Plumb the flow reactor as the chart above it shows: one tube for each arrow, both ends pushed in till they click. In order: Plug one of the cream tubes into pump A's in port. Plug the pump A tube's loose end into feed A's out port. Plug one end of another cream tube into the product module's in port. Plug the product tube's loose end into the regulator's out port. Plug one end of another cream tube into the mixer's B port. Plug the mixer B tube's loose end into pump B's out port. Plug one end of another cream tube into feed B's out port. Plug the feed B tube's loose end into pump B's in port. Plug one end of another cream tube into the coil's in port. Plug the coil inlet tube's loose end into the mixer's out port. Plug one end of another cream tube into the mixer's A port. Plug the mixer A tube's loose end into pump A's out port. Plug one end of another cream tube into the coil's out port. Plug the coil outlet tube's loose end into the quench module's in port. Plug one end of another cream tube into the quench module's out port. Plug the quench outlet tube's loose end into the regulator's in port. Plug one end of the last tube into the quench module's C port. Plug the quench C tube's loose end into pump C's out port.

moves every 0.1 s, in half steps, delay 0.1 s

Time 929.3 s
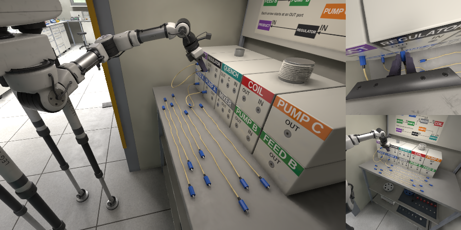C534 R542570456552585512523500403013e424540451

R521500504500500500500
R524500504
hold
hold
hold
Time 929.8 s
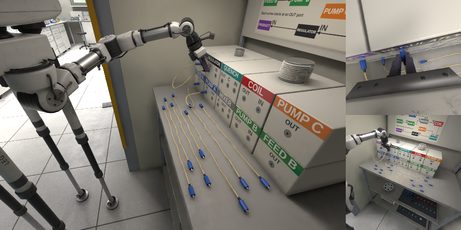C534 R544570456550586511523500403013e427540450

hold
hold
hold
R508498501
R506498501501500494514
R503498500501500494513
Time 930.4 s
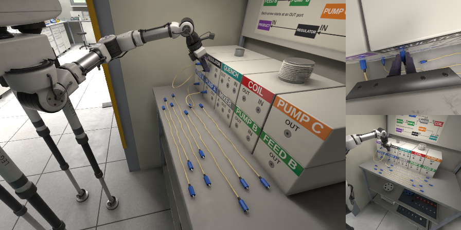C534 R544570456550586512523500403013e426540450

hold
R504498499500500497500
hold
hold
hold
hold
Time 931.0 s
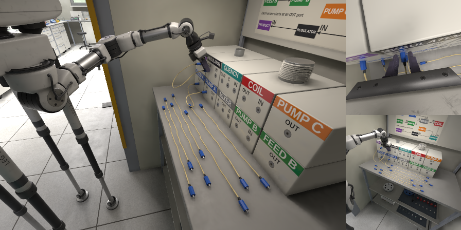C534 R545570456552585512523500403026e426540450

R489482496e487484500
R473466488500500500504e474474503
R440460466e447470511
R415470445500498500500e424472517
R423496441500480500500e433470509
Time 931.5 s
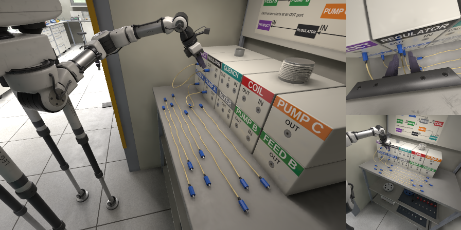C534 R536564451552585512523500403026e420536451

R446522448498460501500e473484501
R476544457498448501500e515500496
R498556466498444501500
R513560474500442503500
R518558481501442502500e576522480
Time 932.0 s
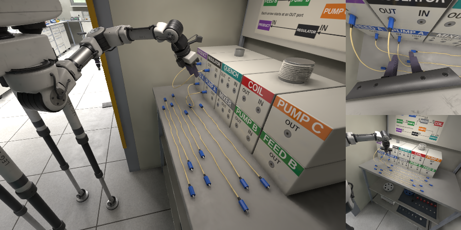C534 R527574439541585533564500423030e419532450

R522558483500442500500e581536479
R523562484500442500500e579526471
R523560487500442500500e578518463
R521562488500442500500e576520460
R519564492500442500500e572516456
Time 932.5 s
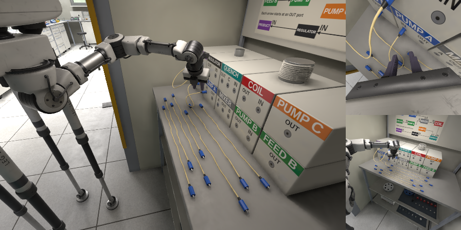C534 R533590435517585549594500467030e440539442

R519562495500446500500
R515556496500456500500
R512552498500470500500
R508542501500484500500
R506532501
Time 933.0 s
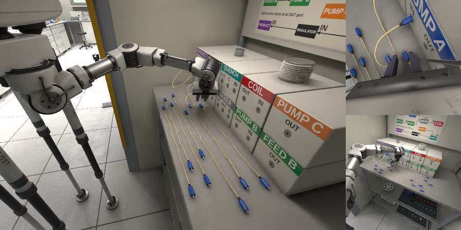C534 R537605435499585552600500502030e453547434

R504518499
hold
R500500500
hold
R500502500
R501514502502502499500
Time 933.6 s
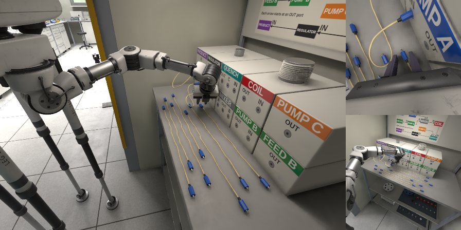C534 R537607434499585552600500502030e453549434

R501526502502504499500e500508503
R501526502e498502501
R500516500e500502500
R500506500
R500502500500500500489
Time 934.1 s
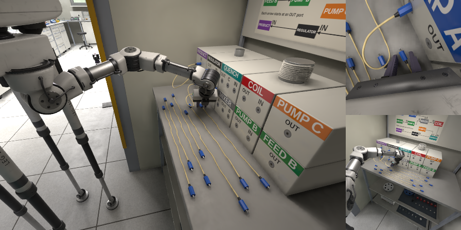C534 R538612435500585553600500500030e453550434

hold
hold
hold
hold
hold
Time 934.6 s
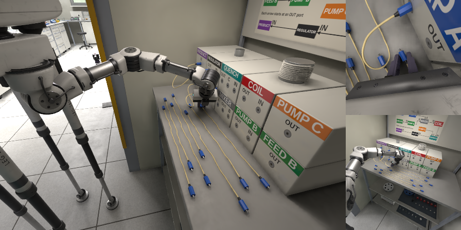C534 R538612435500585553600500500019e453550434

hold
R500502500
R500502500500500500481
hold
hold
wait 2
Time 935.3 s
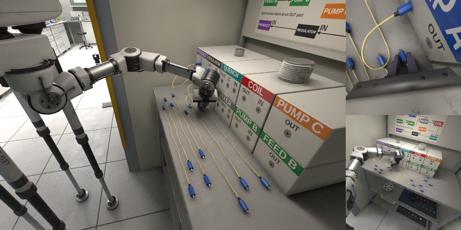C534 R538612435500585553600500500014e453550434

hold
hold
hold
R500488497
R499474496500504500500
R500466490500518500500
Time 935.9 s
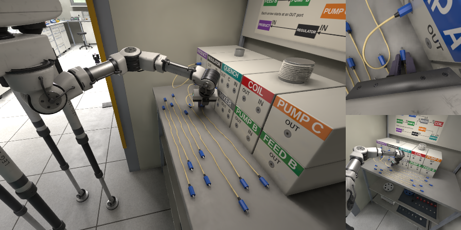C534 R538610434501585553600500499014e453549434

R499462486498532501500
R499454476498546501500
R497448467498554501500e460462524
R496450460498558501500e459464522
R497456454497558502500e461474521
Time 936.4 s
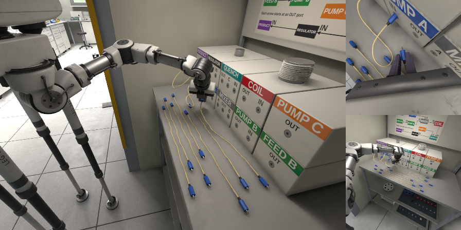C534 R537597427522585548591500458014e444541440

R497466448497558502500e467484519
R501474443497558502500e474492516
R503484439497560502500e480500513
R504494438498560501500e484508512
R509502437498558501500e490514510
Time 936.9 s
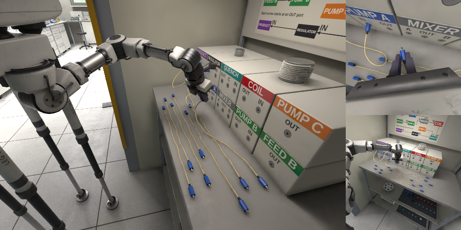C534 R537591413540587530559501420014e438539443

R514510438497556502500e504524505
R528526432497544502500e527530492
R542540428498530501500e544528478
R555544446500516500500e552526469
R557536472e549526469
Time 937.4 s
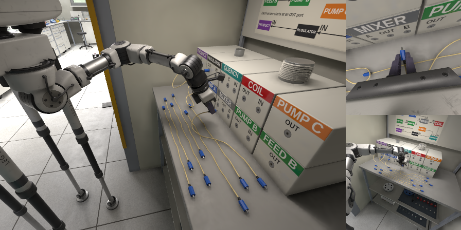C534 R546599395547588511523500403014e445546440

R545522492e531516478
R530512502
R515504503
hold
hold
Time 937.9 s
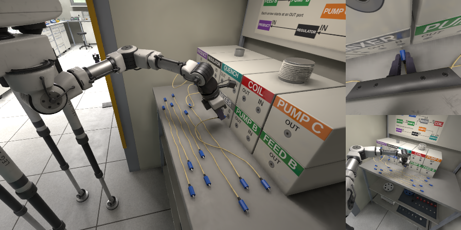C534 R554602394547588511523500403014e450549437

hold
hold
R507500502501500494500
R515500503501500492500
R518502503501500494500
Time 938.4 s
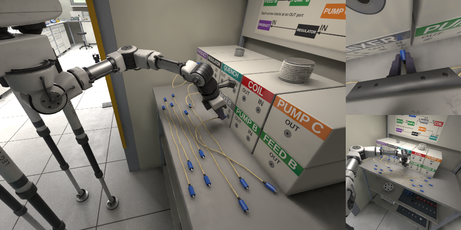C534 R555602394550586511523500403014e450549437

R518502503
R521502504
R522502505
R518502503
hold
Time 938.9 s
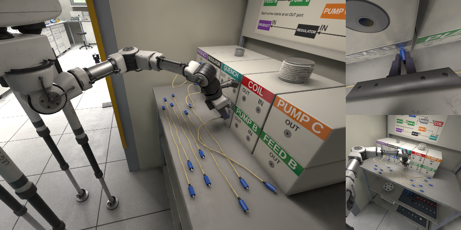C534 R558602395549586511523500403014e452550435

hold
R508502501
R503500500501500494515
R503500500500500497512
hold
hold
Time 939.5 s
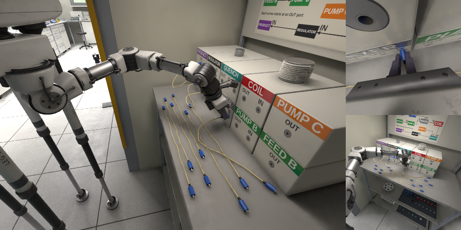C534 R558602395550586512523500403018e452550436

hold
hold
R498500501
hold
hold
hold
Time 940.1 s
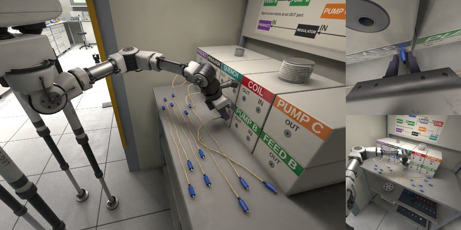C534 R558602395550586512523500403026e452550436

R489480496
R478460485502502499494e487470506
R463448450503512498500e487462503
R457450417504524499500e496468495
R475468392508538497500e515480480
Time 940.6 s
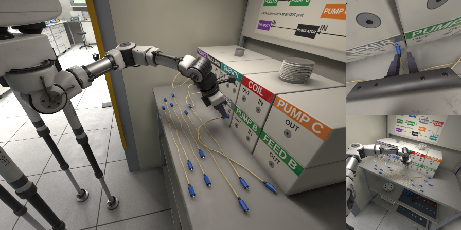C534 R551593385552585509514502401020e449544436

R502484381512552496500e532496469
R527496379512558496500e546506455
R540500384512558496500e550514450
R544504386511558494500e552518443
R545502383511560494500e553516435
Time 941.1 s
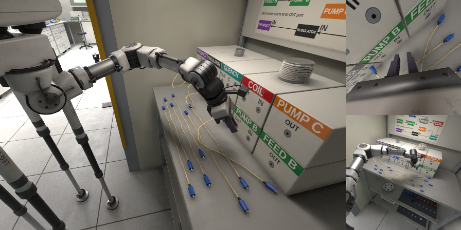C534 R556591357556583492469512405020e458544427

R544502386511558494500e554516426
R544504386511558494500
R546516387511554494500
R545530393511548494500
R535548421506530495500e532532431
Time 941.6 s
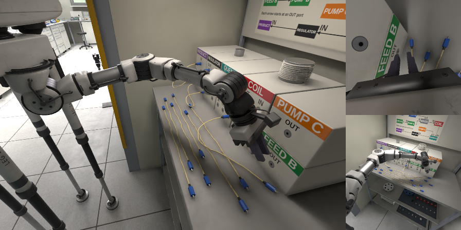C534 R568593326550582473427522435020e473550407

R522562454502510499500e520530454
R512556483
R506540495
R504518502
hold
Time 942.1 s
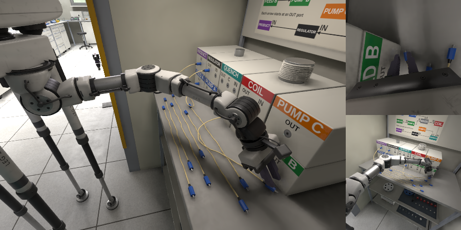C534 R573606317548582470422524442020e478558396

R498502501
hold
hold
R498506501500502500500
R498512501500504500500
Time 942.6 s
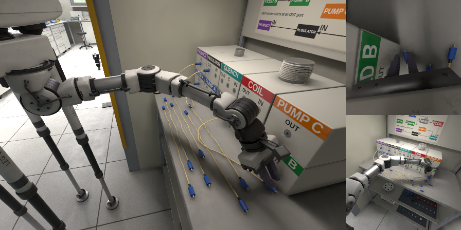C534 R572606317548582470422524442020e478559396

R498516501
R498516501
R498516501
R497516500498500501497
R493512498495500507500
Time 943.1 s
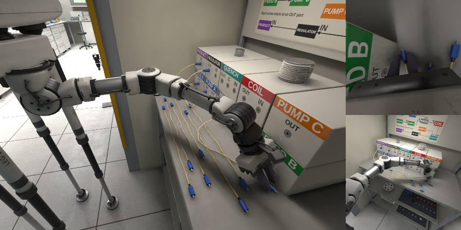C534 R572610318548582469421524443020e477561397

R486506496490500513507
R483504495487500518500
R485506497488500517500
R490504497493500511500e500500500
R497502500498500504483
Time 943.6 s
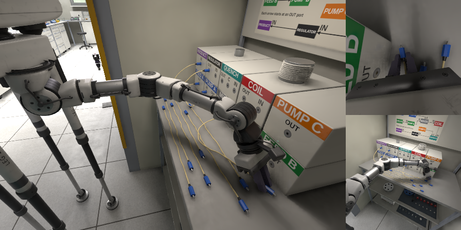C534 R569612317537584461419509441017e477564398

hold
hold
hold
hold
hold
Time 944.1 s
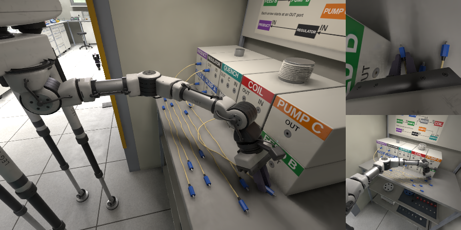C534 R569612317537584461419508442014e477564398

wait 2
R498488501
R495472507500498500500
R488458514498486501500
R482450522497472502500
R473440534497458502500
R465436546498448504500e477432541
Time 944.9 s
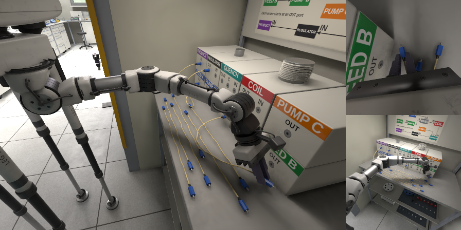C534 R566603320541584466428507431014e475556404

R462440558498444504500
R463452565497444505500
R464466574497444505500
R467480580497442505500e469460538
R468492585498442504500e469464535
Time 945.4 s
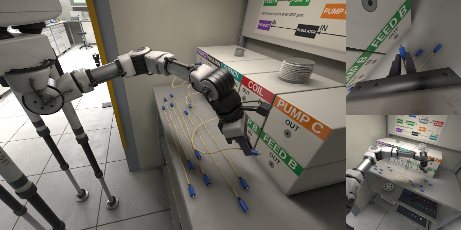C534 R557590335550585485467503406014e468544413

R470500588498444504500e472474532
R476506588497444505500e474484531
R480514590497448505500e475490530
R490534597498468501500e471508541
R504552599e467528552
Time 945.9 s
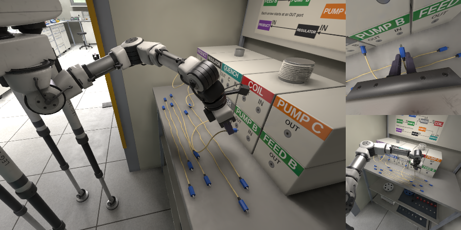C534 R549591359549587509518500402014e461538422

R523554581e480534536
R538540551e499528511
R538524526e511518494
R527512512
R514502504500500500500
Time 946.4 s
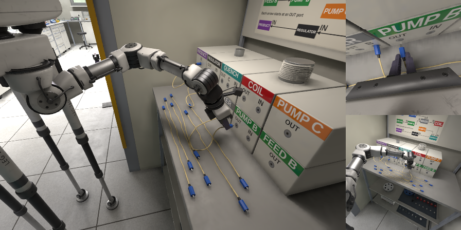C534 R556602377548587511522500403014e458545428

R506500501
hold
hold
R497500500502500493500
R496500498504500489500
